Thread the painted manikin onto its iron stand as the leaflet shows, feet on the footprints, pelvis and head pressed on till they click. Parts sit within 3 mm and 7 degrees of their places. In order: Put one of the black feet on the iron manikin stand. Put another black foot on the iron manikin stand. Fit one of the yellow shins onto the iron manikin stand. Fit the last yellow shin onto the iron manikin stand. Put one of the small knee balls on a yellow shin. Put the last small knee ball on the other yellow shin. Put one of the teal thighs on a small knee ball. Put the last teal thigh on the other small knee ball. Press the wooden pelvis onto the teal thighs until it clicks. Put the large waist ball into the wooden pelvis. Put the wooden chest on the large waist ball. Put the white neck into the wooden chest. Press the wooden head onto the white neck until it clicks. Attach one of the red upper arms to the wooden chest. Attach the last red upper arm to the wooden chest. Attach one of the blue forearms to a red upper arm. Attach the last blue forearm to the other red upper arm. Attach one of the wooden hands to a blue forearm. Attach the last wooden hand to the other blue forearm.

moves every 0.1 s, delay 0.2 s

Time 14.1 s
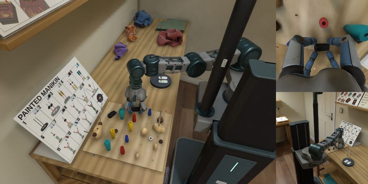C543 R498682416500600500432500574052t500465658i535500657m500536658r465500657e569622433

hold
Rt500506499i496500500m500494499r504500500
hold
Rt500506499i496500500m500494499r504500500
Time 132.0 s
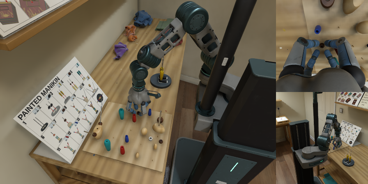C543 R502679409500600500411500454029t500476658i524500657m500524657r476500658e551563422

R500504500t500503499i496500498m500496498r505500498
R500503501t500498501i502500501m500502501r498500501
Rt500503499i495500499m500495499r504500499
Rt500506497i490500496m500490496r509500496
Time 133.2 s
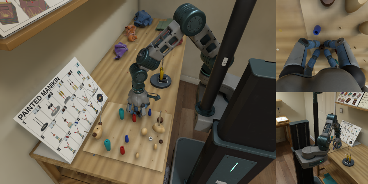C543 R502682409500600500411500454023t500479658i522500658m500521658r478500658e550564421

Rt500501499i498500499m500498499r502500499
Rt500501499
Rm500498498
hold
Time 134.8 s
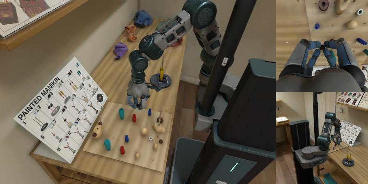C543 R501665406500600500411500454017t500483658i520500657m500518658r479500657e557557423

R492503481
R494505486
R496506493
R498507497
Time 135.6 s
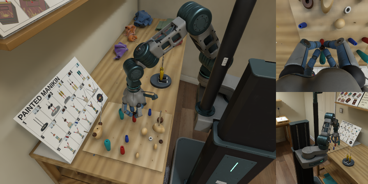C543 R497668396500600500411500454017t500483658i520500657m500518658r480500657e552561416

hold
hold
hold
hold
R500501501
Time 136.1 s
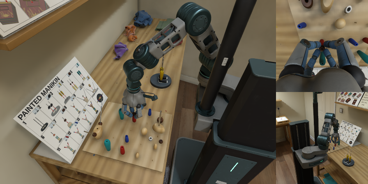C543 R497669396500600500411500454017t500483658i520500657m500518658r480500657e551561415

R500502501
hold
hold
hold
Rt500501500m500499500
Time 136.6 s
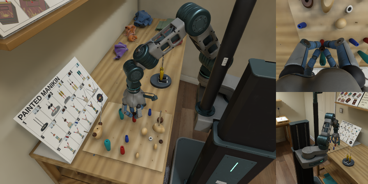C543 R497670396500600500411500454017t500483658i520500657m500518658r480500657e551561416

Rt500501500m500499500
Rt500498500i502500500m500502500r498500500
Rt500497500i501500500m500503500r499500500
Ri500500501r500500501
Rt500497500i499500500m500503500r501500500
Ri500500501r500500501
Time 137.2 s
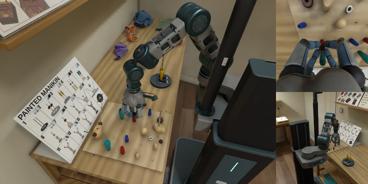C543 R497670396500600500411500454023t500480658i521500657m500521658r479500657e551561416

Ri501500500m500501500r499500500
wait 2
Rt500506500i495500500m500494500r505500500
Ri495500500r505500500
Rm500494499r505500500
Rt500501499i495500500m500498499r505500500
Rt500502499i498500499m500496498r502500499
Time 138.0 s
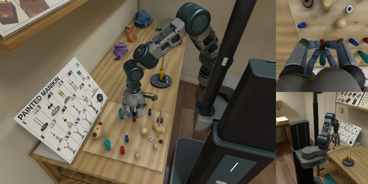C543 R497670396500600500411500454018t500482658i519500657m500519658r481500658e551561416

hold
hold
R500499500m500497499
R500497500
R500495500
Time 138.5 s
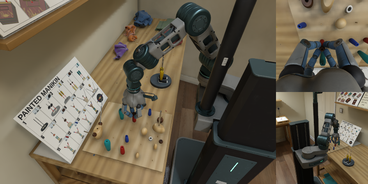C543 R497670396500600500411500454017t500483658i518500658m500518658r482500658e551561416

R501494500
R501496500
hold
hold
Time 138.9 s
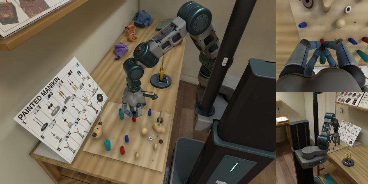C543 R497668396500600500411500454017t500483658i518500658m500519658r482500658e552561416

R500497500
R500493499
R500488499
R501485500
R503484503
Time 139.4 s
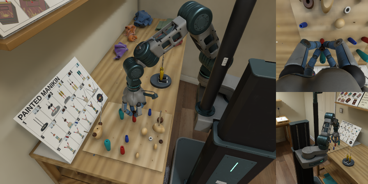C543 R497666396500600500411500454017t500483658i518500658m500519658r482500658e553560416

R504484506
R505483510
R506481514
R507478518
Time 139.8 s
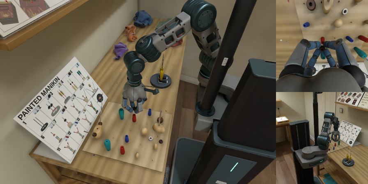C543 R498659398500600500411500454017t500483658i518500658m500519658r482500658e558557419

R507475521
R509471524
R511469526
R513469527
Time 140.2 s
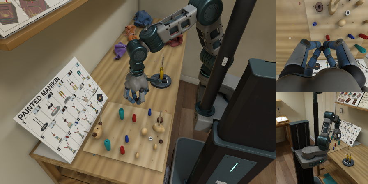C543 R500651404500600500411500453017t500483658i518500658m500519658r482500658e563554423

R514470527
R516472529
R517474532
R518478535500499500500
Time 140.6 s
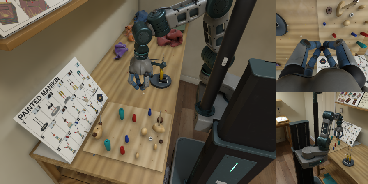C543 R506638416500600500411500454017t500483658i518500658m500519658r482500658e573550430

R518482537500498500500
R519487538500496499500
R520490539500495499500
R520494540500495500500
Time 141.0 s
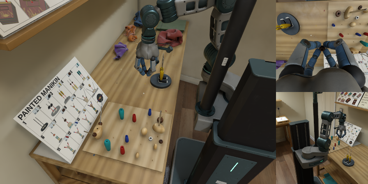C543 R513628430499600500412499452017t500483658i518500658m500519658r482500658e584548437

R520496541500496500500
R520498541501496499500
R519499540501495499500
R519499539500495500500
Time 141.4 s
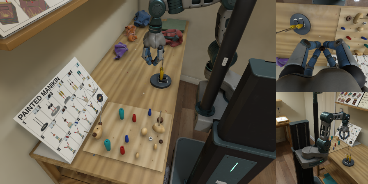C543 R521625448499600499416499446017t500483658i518500658m500519658r482500658e592547442

R519499539500496500500
R518499538501496500500
R516500536501496500500
R514501533500496500500
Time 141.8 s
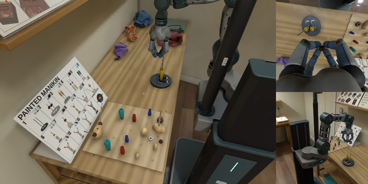C543 R529625465500600499420499441017t500483658i518500658m500519658r482500658e598547447

R514503530500497500500
R512507524501498500500
R509512519501498500500
R506515512
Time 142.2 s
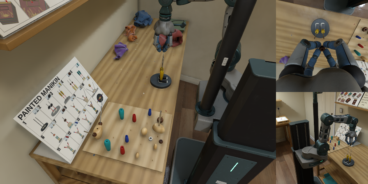C543 R536626480500600499423499436017t500483658i518500658m500519658r482500658e601547452

R504516506
R503512501
R501508499
R500504500
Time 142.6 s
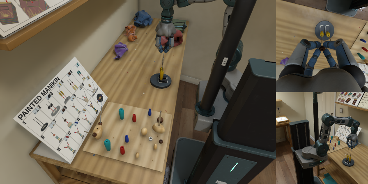C543 R539632485500600500424500435017t500483658i518500658m500519658r482500658e601548453

hold
hold
hold
R500501499
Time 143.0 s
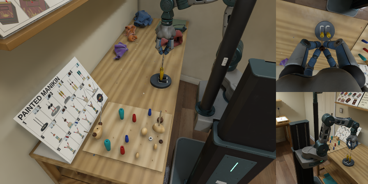C543 R539633485500600500424500435017t500483658i518500658m500519658r482500658e600548454

R501503499
R501504500
R500504500
R499504500
R499505500
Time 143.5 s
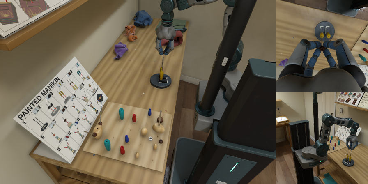C543 R539634485500600500424500435017t500483658i518500658m500519658r482500658e600548454

R500505500
R500505499
R500506499
R500507500
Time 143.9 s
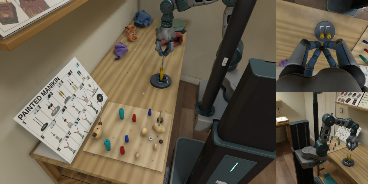C543 R539636485500600500424500435016t500483658i518500657m500518658r482500658e600548454

R500507500
R500506499
hold
hold
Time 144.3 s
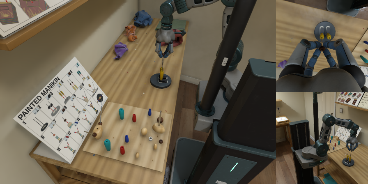C543 R539639485500600500424500435016t500483658i518500657m500518658r482500657e599548454

hold
R501504500
R501508500
R500513499
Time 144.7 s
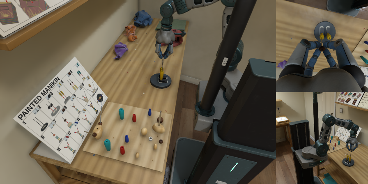C543 R539640485500600500424500435016t500483658i518500657m500518658r482500657e599548454

R500518499
R500523500
R500527501t500502499m500498499
R501526502
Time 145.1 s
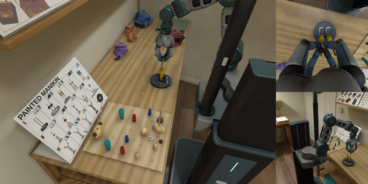C543 R539647484500600500424500435013t500484658i517500657m500516657r483500657e597549455

R501522502t500504500i496500500m500496500r504500500
R500516501i496500501
R499510500t500504501
Rt500505500i496500500m500496500r504500500
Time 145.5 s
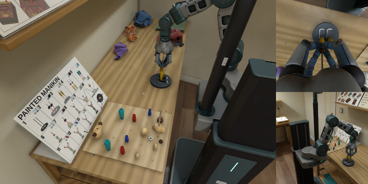C543 R539657485500600500424500435009t500487657i515500657m500514657r485500657e592551458

Rt500505500i495500500m500496500r504500500
Rt500501499i494500499m500495500r505500500
Ri493500499m500495500r506500500
Rt500495499i503500499m500504499r497500499
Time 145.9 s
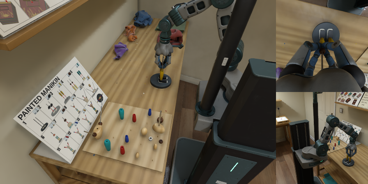C543 R539659485500600500424500435003t500489659i513500659m500511658r487500658e591551459

R500500500t500486500i515500499m500514499r488500499
Rt500487500i518500498
Rt500491500i513500499
Ri504500500
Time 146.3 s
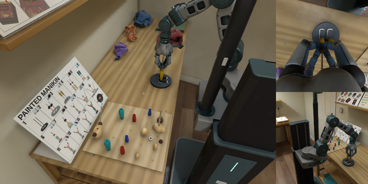C543 R539659485500600500424500435017t500481658i518500658m500517658r482500658e591551459

hold
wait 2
R501496500
R501491500
R501484500
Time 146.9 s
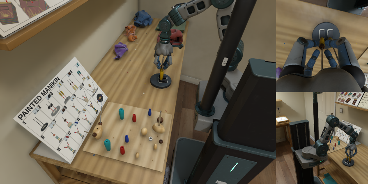C543 R539659485500600500424500435030t500476658i525500658m500524658r476500658e591551459

R501478500
R500469500
R500462499
R500457499
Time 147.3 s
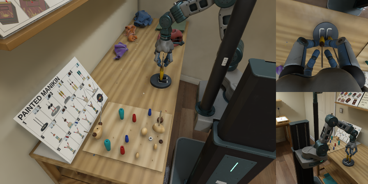C543 R539653485500600500424500435030t500475658i525500658m500524658r476500658e594550457

R500455499
R499457495
R498462489
R496473478499497499500
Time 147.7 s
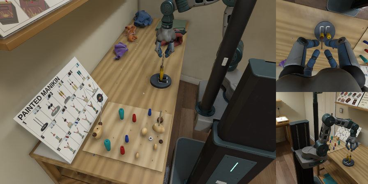C543 R539635485499600500424500435030t500475658i525500658m500524658r476500658e601548453

R496485468499494499500i499500500
R496494460500492500500
R496499455500492500500
R495501452500493500500
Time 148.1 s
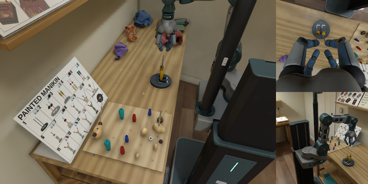C543 R538623476500600500427500432030t500475658i525500658m500524658r476500658e604547449

R493503450499493499500t500501500m500499500r501500500
R491502448499492499500
R491501448499492500500
R492502448499492500500
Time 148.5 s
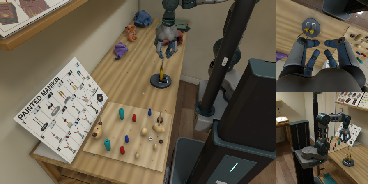C543 R536623456500600500435500424030t500476658i524500658m500524658r476500658e606546445

R494503447499492500500t500501500i499500500m500499500
R494502446500492500500
R495500446500492500500
R496501447499492500500
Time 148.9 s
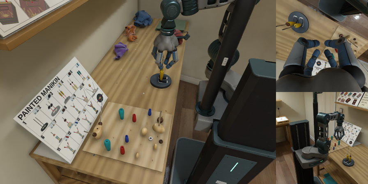C543 R533624434500600500444500417028t500477658i524500658m500524658r477500658e603546442

R496503448499492500500i499500500r501500500
R496504448499492500500
R496503448499492500500
R496503449499492500500
